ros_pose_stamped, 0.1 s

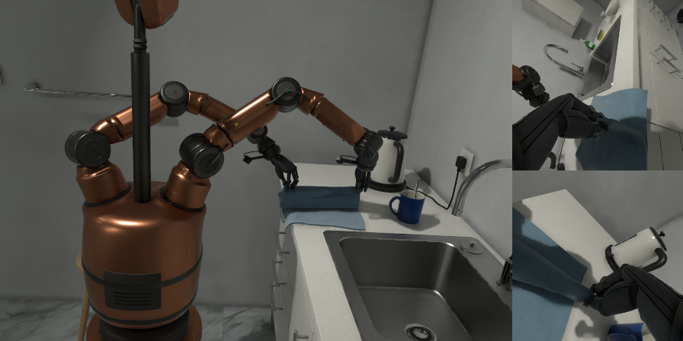R 115 -710 1003, 0 0 -100, 94 -34 0, 0, tips 13 29 105, 18 43 106, 3 40 105, -10 38 102. L 107 -464 995, 3 -26 -97, 67 72 -17, 0, tips 12 -37 105, 18 -45 106, 4 -47 104, -11 -40 102. Camera -1311 -255 1590, 93 -6 -35, -4 -100 7
right_pose: {position: {x: 0.1151, y: -0.7096, z: 1.0025}, orientation: {x: 0.818, y: 0.575, z: -0.002, w: 0.001}}
right_gripper: {position: 0.0002}
right_thumb: {thumb_x: 0.0131, thumb_y: 0.0288, thumb_z: 0.1051}
right_index: {index_x: 0.0180, index_y: 0.0431, index_z: 0.1058}
right_middle: {middle_x: 0.0030, middle_y: 0.0401, middle_z: 0.1053}
right_ring: {ring_x: -0.0105, ring_y: 0.0383, ring_z: 0.1024}
left_pose: {position: {x: 0.1066, y: -0.4644, z: 0.9953}, orientation: {x: 0.357, y: 0.925, z: -0.115, w: 0.062}}
left_gripper: {position: 0.0000}
left_thumb: {thumb_x: 0.0117, thumb_y: -0.0370, thumb_z: 0.1047}
left_index: {index_x: 0.0184, index_y: -0.0450, index_z: 0.1064}
left_middle: {middle_x: 0.0041, middle_y: -0.0472, middle_z: 0.1041}
left_ring: {ring_x: -0.0105, ring_y: -0.0396, ring_z: 0.1022}

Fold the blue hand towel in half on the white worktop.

right_pose: {position: {x: 0.1436, y: -0.7106, z: 1.0310}, orientation: {x: 0.818, y: 0.575, z: -0.001, w: 0.001}}
right_gripper: {position: 0.0000}
right_thumb: {thumb_x: 0.0182, thumb_y: 0.0672, thumb_z: 0.0840}
right_index: {index_x: 0.0151, index_y: 0.0194, index_z: 0.0926}
right_middle: {middle_x: 0.0047, middle_y: 0.0286, middle_z: 0.0985}
right_ring: {ring_x: -0.0105, ring_y: 0.0390, ring_z: 0.1024}
left_pose: {position: {x: 0.1348, y: -0.4644, z: 1.0239}, orientation: {x: 0.357, y: 0.925, z: -0.114, w: 0.062}}
left_thumb: {thumb_x: 0.0175, thumb_y: -0.0729, thumb_z: 0.0827}
left_index: {index_x: 0.0152, index_y: -0.0198, index_z: 0.0933}
left_middle: {middle_x: 0.0042, middle_y: -0.0386, middle_z: 0.0998}
left_ring: {ring_x: -0.0108, ring_y: -0.0385, ring_z: 0.1017}
